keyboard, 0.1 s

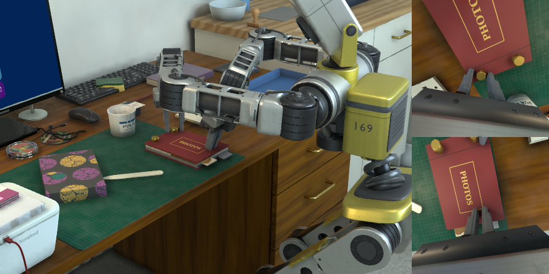R 7 802 1729, -27 94 22, 64 0 77, 9. L -102 801 1847, 0 100 0, -98 0 -22, 31. Base. Camera 843, 0 41 91, 100 1 0

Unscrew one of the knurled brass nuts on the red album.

-
